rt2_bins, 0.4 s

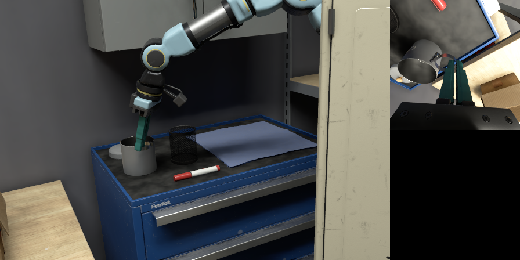R 843 -30 112, 29 0 -96, -1 100 0, 3. Camera 339 890 471, 34 -89 -30, -94 -34 -6

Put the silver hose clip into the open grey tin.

0 168 78 137 128 128 128 255
